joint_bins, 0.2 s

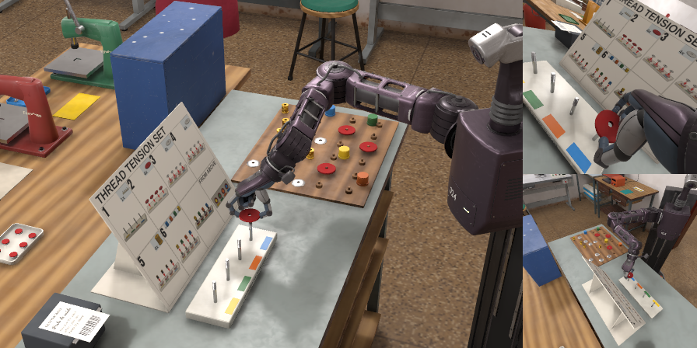R joints 94 54 -100 112 53 -67 90, 545 -180 86, 7 20 -98, 95 -32 0, 27, tips 13 12 91, 14 67 92, 6 38 52, -9 36 47, -18 35 43. Torso joints 609. Base. Camera 834 1130 1127, -19 -80 -57, -97 25 -2

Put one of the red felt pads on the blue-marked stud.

127 129 128 128 127 129 128 38 128 128 128 128 128 128 128 128 128 128 128 128 128 128 128 128 128 128 128
